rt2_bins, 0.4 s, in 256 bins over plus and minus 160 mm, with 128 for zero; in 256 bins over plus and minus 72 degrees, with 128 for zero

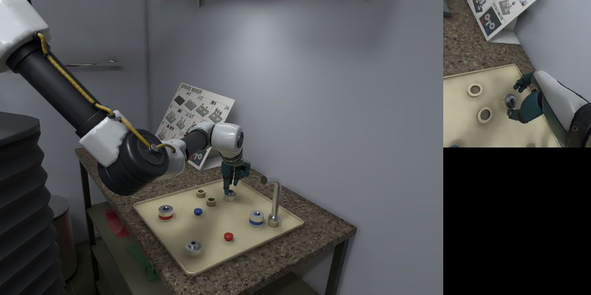R 455 -497 53, 0 0 -100, 100 -7 0, 48, tips 15 16 124, 24 78 125, 6 78 125, -10 40 66, -21 39 60. Base. Camera -401 -671 512, 91 22 -36, 25 -97 5

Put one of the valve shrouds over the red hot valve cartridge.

0 128 128 110 128 128 128 127 128 128 128 128 128 128 128 128 128 128 128 128 128 128 128 128 128 128
